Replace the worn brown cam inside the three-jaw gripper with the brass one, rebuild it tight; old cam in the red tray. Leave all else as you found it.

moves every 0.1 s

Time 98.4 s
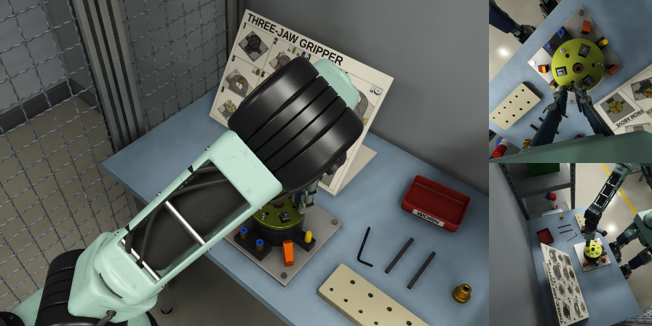C547 R531686397500600500463500593018e512568326

R500482501500505500500
R499486501500510500500
R498492502500521500500
R497497503500532500500
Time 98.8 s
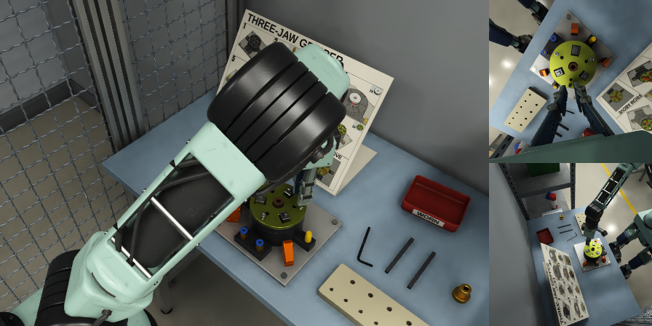C547 R530681398500600501486500599018e508565326

R497500504500540500500
R496501504500544500500
R495500504500546500500
R495500504500546500500
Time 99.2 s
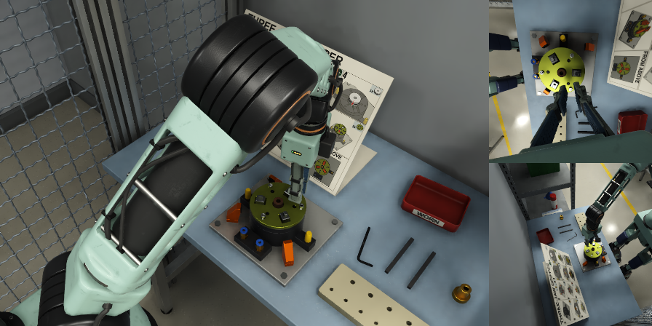C547 R528681400500600500550499586018e502562332

R495500504500547500500
R495500504500547500500
R495499504500546500500
R496500504500546500500e491498509
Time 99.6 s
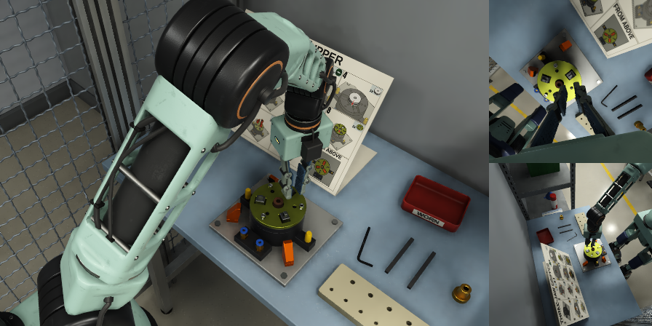C547 R526681402501600500594499534018e496559337

R496500504500546500500e492499508
R496500505500547500500
R495499505500546500500
R495500505500546500500
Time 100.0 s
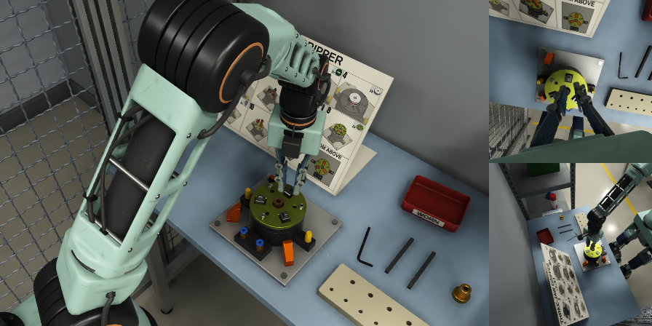C547 R525681404500600500594499465018e492558341

R495500505500547500500
R495500505500547500500
R495500504500547500500
R495499504500546500500
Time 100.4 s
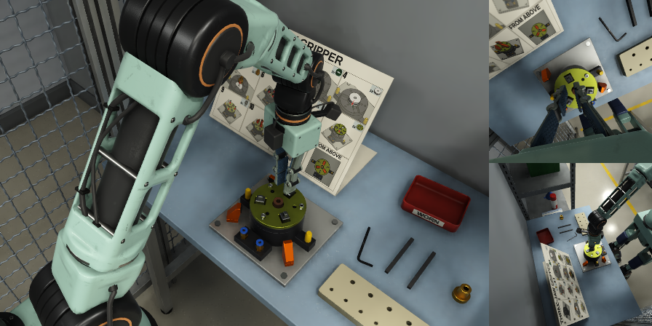C547 R522681405500600499548499412018e487558345

R496499505500546500500
R496500505500546500500
R495501504500547500500
R495500504500547500500
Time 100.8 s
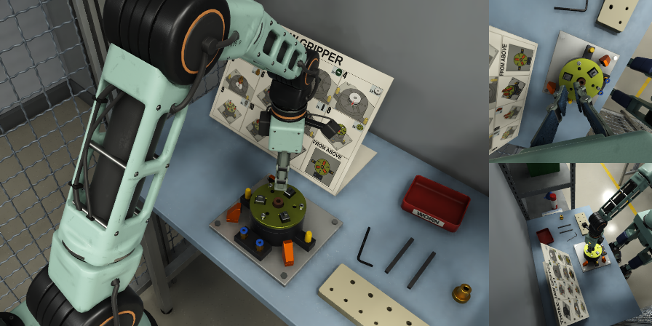C547 R520681407500600499480499402018e483557349

R495500504500546500500
R495500504500547499500e492499506
R495500505500547499500
R495500505500546500500
